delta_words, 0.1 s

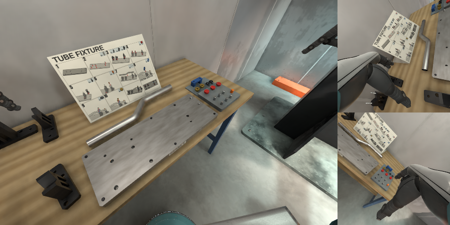R 437 154 337, 0 100 1, -64 -1 77, 72, tips 15 -12 123, 16 105 124, 6 44 75. L -408 239 175, 0 100 0, 0 0 -100, 96, tips 15 12 123, 21 -106 124, 4 -106 125. Base. Camera 1337, 0 75 67, 100 0 0

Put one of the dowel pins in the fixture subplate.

R left 4 down 3 away 4 tipaway 0 close 5t500505501i500495501m500500500 B500500500
